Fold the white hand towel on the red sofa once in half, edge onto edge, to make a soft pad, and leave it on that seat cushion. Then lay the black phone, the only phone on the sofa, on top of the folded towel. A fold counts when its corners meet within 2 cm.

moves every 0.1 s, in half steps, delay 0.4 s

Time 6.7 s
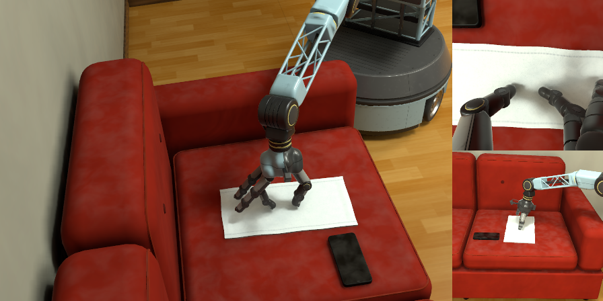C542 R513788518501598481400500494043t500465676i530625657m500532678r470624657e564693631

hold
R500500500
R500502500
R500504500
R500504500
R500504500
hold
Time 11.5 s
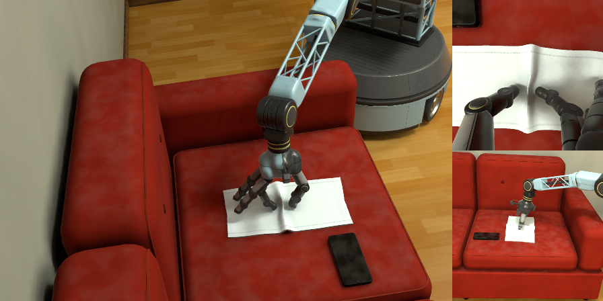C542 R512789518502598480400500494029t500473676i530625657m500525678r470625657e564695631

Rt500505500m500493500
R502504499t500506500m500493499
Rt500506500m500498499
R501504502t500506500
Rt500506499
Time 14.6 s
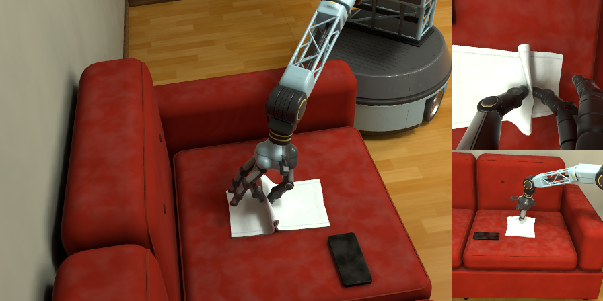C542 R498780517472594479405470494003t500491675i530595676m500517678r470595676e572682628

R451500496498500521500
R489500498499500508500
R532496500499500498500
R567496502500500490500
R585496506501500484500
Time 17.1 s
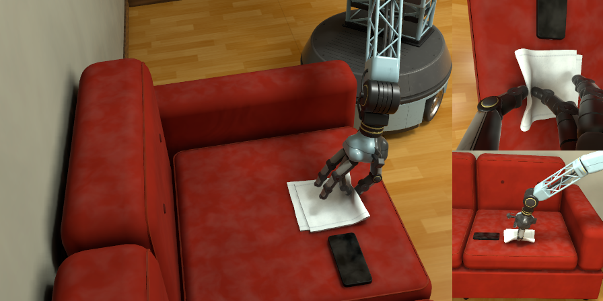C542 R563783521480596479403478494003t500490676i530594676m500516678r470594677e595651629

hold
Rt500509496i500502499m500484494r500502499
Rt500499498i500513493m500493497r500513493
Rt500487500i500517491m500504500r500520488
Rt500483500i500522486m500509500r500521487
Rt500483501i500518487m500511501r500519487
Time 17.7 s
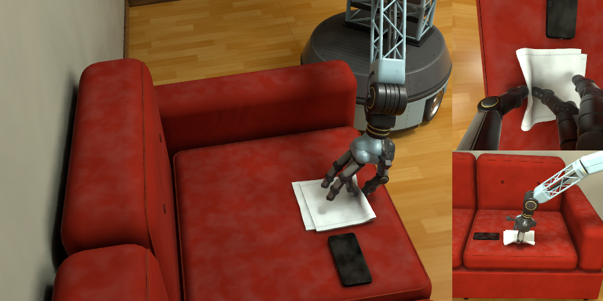C542 R567785521481596479402479494003t500490676i530594676m500516678r470594677e595652629

Rt500491501i500513490m500507501
Rt500496500
hold
R500492500r500501499
R500478500
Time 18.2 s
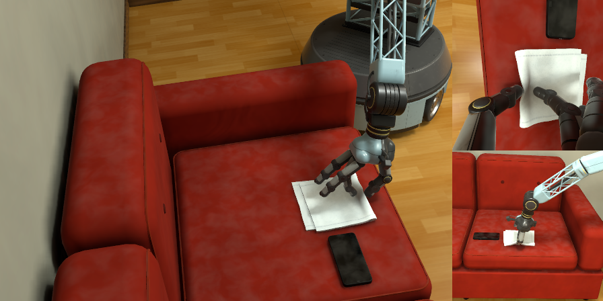C542 R567785521481596479402479494027t500474676i530620661m500525678r470621660e595652629

R500462500
R500446500
R501442502
R501442502
R500460500
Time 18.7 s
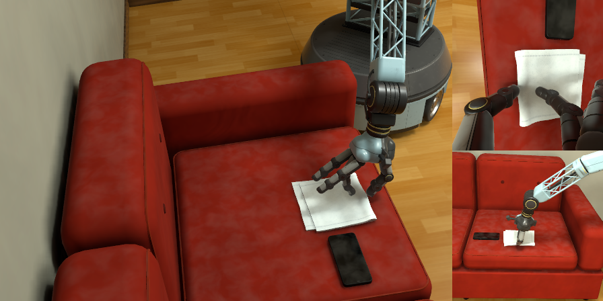C542 R567783521481596479402479494031t500472676i530625657m500526678r470624657e595650630

R500480500
hold
R500500500
hold
hold
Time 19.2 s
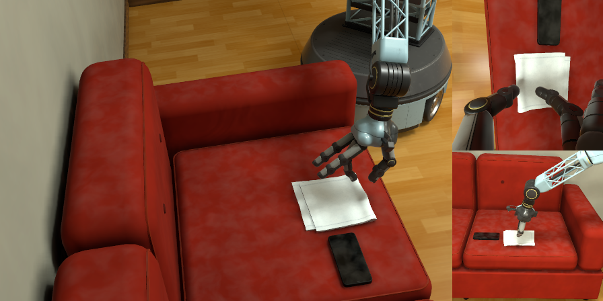C542 R567769521481596479402479494031t500472676i530625657m500526678r470624657e595642633

R467508494
R430514488
R404520485
R399518481
R393522480
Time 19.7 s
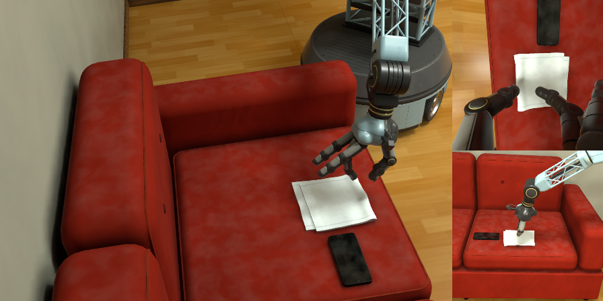C542 R567769521481596479402479494031t500472676i530625657m500526678r470624657e594643633

R397526482e436568496
R408536484498500501500
R423548488
R455552492
R480544497
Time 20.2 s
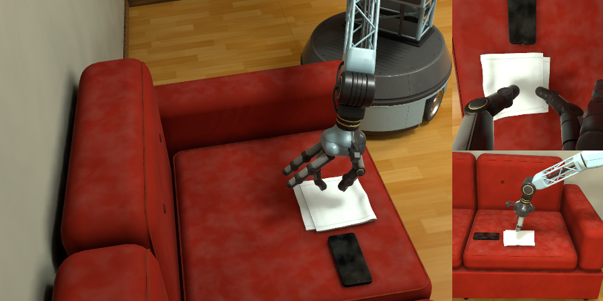C542 R543773517481596480402479494031t500472676i530625657m500526678r470624657e582655631

R498524497
R500508500
hold
hold
hold
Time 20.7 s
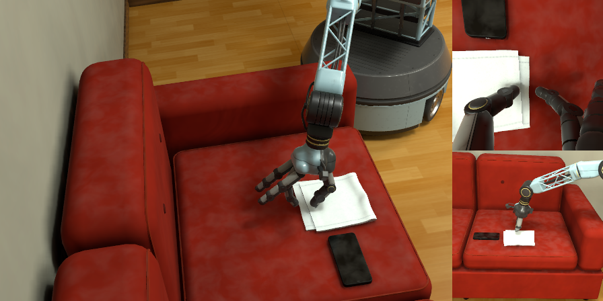C542 R527786514481596479402479494031t500472676i530625657m500526678r470624657e572673629

R500500500
R497500500
R496500501
R496500501
R496500501
R494500502
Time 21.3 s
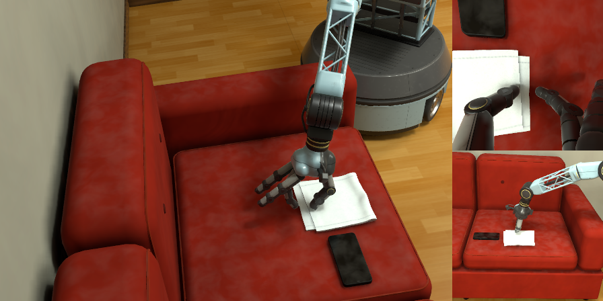C542 R527786514480596479403479494031t500472676i530625657m500526678r470624657e573673629

hold
Rt500501500
hold
hold
R500500500
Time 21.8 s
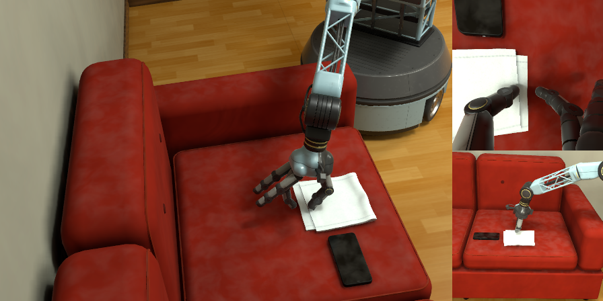C542 R525786514480596479402479494031t500472676i530625657m500526678r470624657e572673630

R500502500
R498502501
R497500502
R494500502
R496500501
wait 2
R496500501t500499500
R494500502
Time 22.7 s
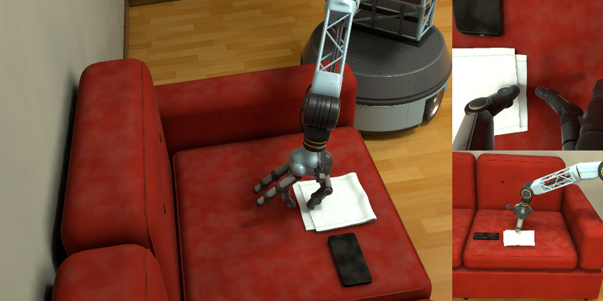C542 R525787515480596479402479494030t500472676i530625657m500526678r470624657e571674630

R494500502
R496500501
R496500501t500501500
R497500502
R497500502
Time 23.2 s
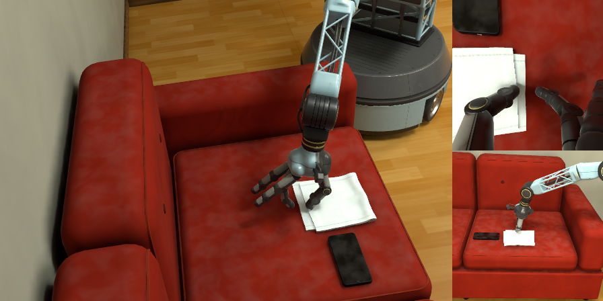C542 R524786515480596479402479494031t500472676i530625657m500526678r470624657e571674630

hold
hold
Rt500501500
hold
R497500500
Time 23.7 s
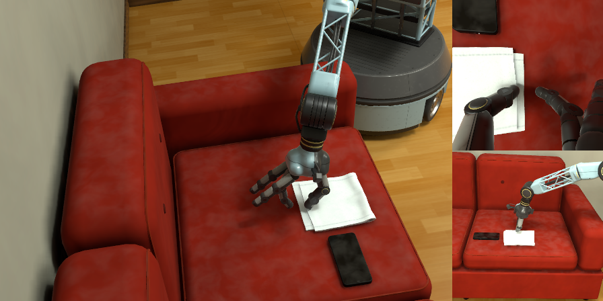C542 R523786515480596479402479494031t500472676i530625657m500526678r470624657e570674630

R493500500
R493500500
R494500502
R494500502
R493500500
R493500500
R493500500
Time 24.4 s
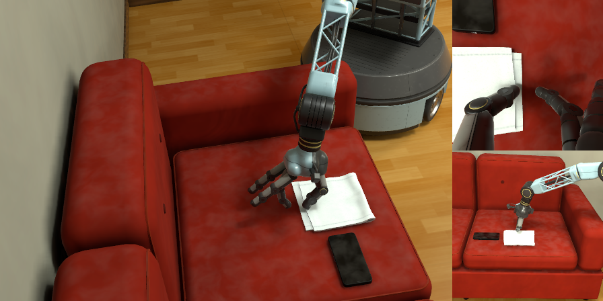C542 R522787515480596479402479494030t500472676i530625657m500526678r470624657e570674630

R493500500
R496500501
R497500500
hold
hold
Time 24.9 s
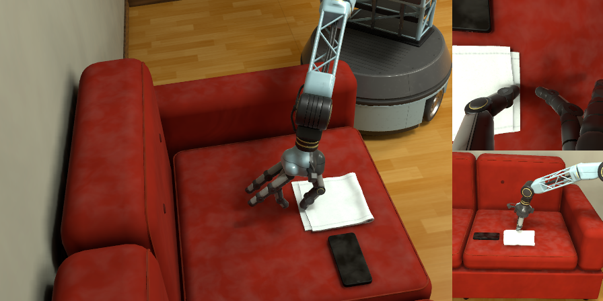C542 R520786515480596479402479494030t500472676i530625657m500526678r470624657e569675630

hold
R500496500
R501490502
R513490508
R525494514
R530498515
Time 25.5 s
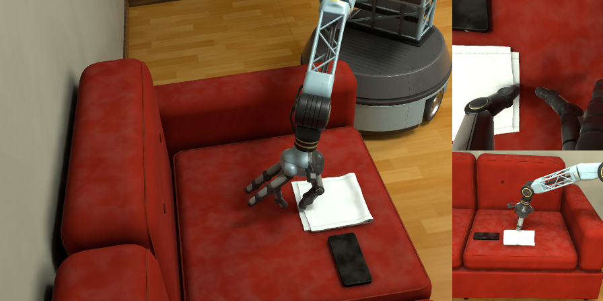C542 R519786515480596479402479494030t500472676i530625657m500526678r470624657e569676630

R526504513
R516508508
R503508505
R497504502
R496500501
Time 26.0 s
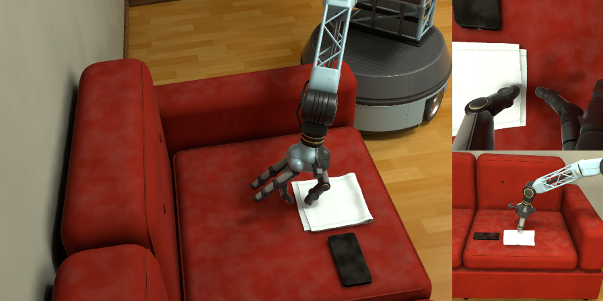C542 R524785518480596479403478494030t500473676i530625657m500526678r470624657e571668631

R493500500
R493500500t500499500
R493500500
R493500500
R491500501
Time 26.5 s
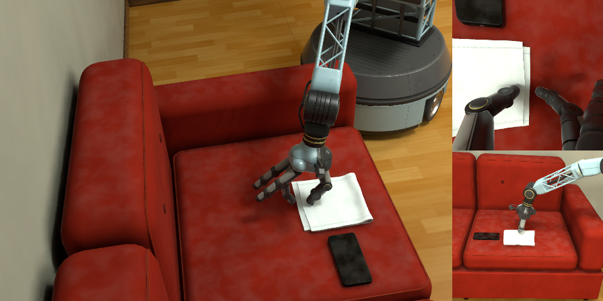C542 R525786519480596479403479494030t500473676i530625657m500526678r470624657e571667631

R493500500
R496500501t500501500
hold
hold
R496500501
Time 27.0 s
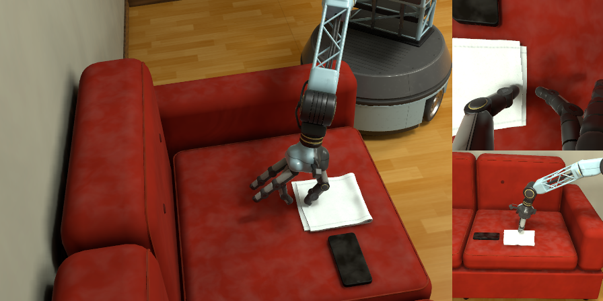C542 R523786519480596479402479494031t500471676i530625657m500526678r470624657e570668631

R492500503
R490500502t500501500
R491500501
R491500501
R492500503
R491500501
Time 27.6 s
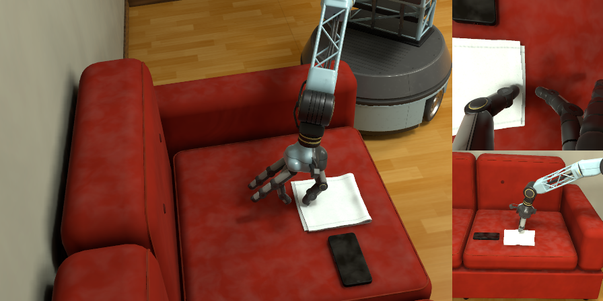C542 R522786519480596479402479494031t500472676i530625657m500526678r470624657e570668632

R491500501
R494500502
hold
Rt500501500
hold
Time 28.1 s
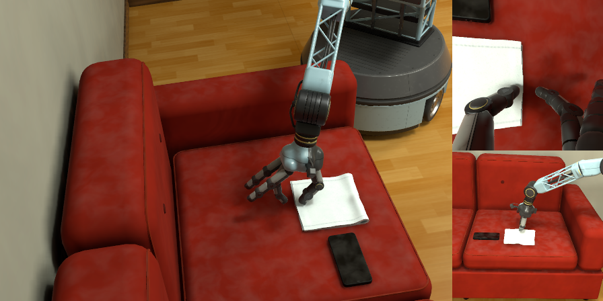C542 R519786520480596479402479494031t500472676i530625657m500526678r470624657e568669632

R500498500t500502499
R500486500
R500470500
R500454500t500499500
R500446500
R500446500
R500454500
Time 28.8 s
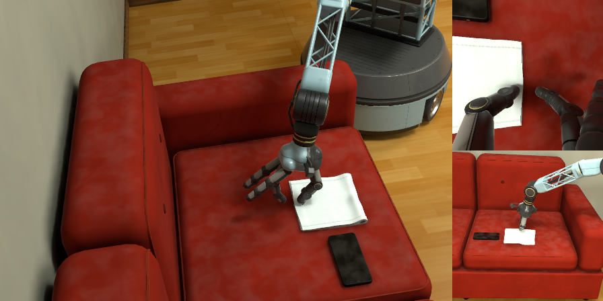C542 R519785520480596479402479494029t500473675i530625657m500526678r470624657e568667633

R500472500
hold
hold
hold
Rt500499501
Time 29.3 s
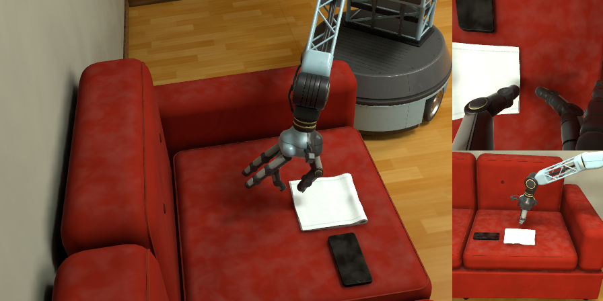C542 R519773520480596479403479494030t500473675i530625657m500526678r470624657e569660634

Rt500490504i500495504m500509503r500496504
Rt500470507i500485511m500529505r500485511
Rt500449504i500474517m500550503r500475517
Rt500447497i500473516m500551497r500475515
Rt500462493i500480510m500532495r500480510
Rt500479494m500518495
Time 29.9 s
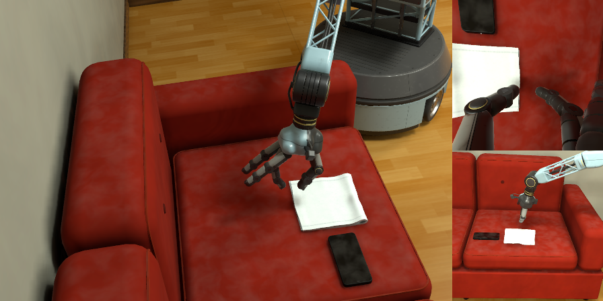C542 R519772520480596479402479494041t500467678i530621660m500531680r470622659e569659634

Rt500490496
Rt500496498
R502500496497500500500t500500499i500497500m500499499r500497500
R514498478490496497500t500504499i500494500m500495499r500494500
R529494458482490495500t500507500i500492500m500492500r500491500e489496508
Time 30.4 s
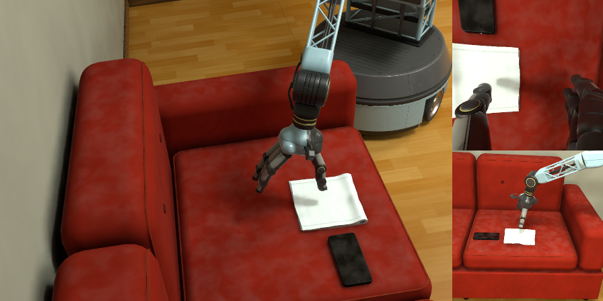C542 R519772520480596479402479494152t500411678i530591677m500586679r470592677e569659634

R541494444475486496500t500509500i500491500m500491500r500490500e486496508
R546496436469484495500t500510500i500490500m500490500r500490500
R549500431468484493500t500509500i500490500m500490500r500490500
R547502431468484493500t500507499i500490500m500490500r500490500
R547506431468484493500t500506499i500489500m500490500r500490500
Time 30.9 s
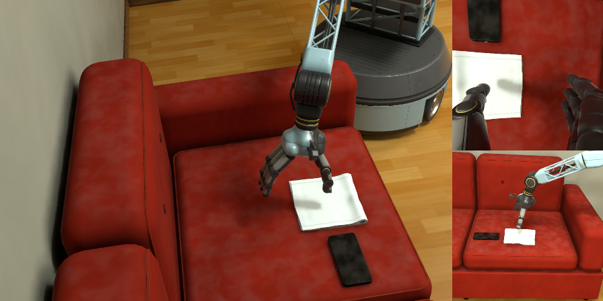C542 R522771515483594472402480492148t500413676i530584678m500585678r470584678e568659635

R548508432467484494500t500506499i500489500m500489500r500489500
R549512431465484493500t500508500i500489500m500489500r500489500
R547514431467484491500t500509500i500489500m500489500r500489500
R545518432468484493500t500509500i500489500m500489500r500489500
R544518435468486493500t500509500i500489500m500489500r500489500
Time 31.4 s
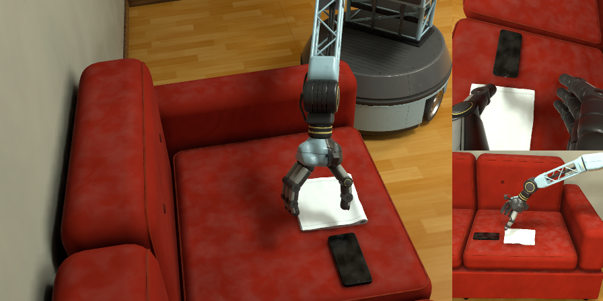C542 R535771496493584446403481483120t500425676i530568678m500568678r470568678e564664635

R536518443471488493500t500510500i500495500m500495500r500495500
R527516454477490494500t500510500i500495500m500495500r500495500
R514510475486494498500t500511500m500496500
Rt500510500
R499498498t500501500i500497500m500497500r500497500
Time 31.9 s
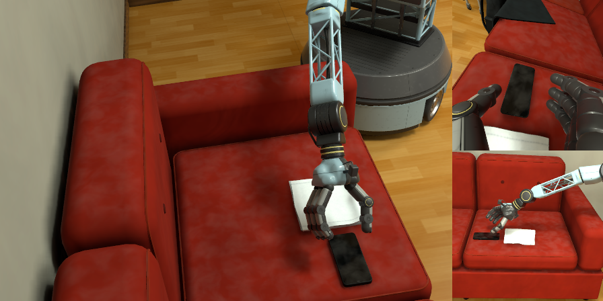C542 R548775477507566425405481474092t500437676i530551678m500551678r470551678e558684635

Rt500501500i500499500m500499500r500499500
Rt500503500
Ri500498500m500498500r500499500
Rt500501500i500501500m500500499r500501500
R500510500t500501500i500500499m500500499r500499500
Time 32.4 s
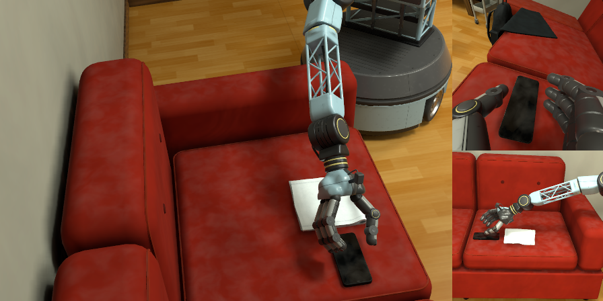C542 R552777471512558419406480472074t500449676i530545678m500546678r470545678e557697634

R498530501t500501500i500501500m500501500r500501500
R497544502
R497542502
R496532501
R498516501
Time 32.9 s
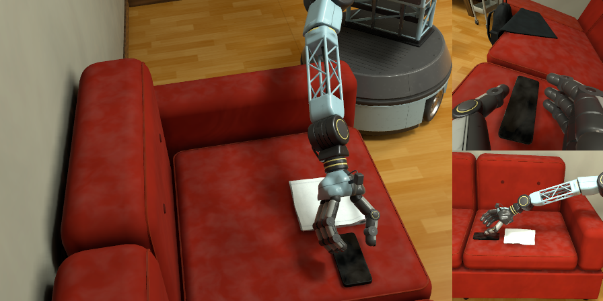C542 R552778471512558419406480472071t500451676i530545678m500545677r470545678e558699634

hold
hold
hold
R500500500
R500502500
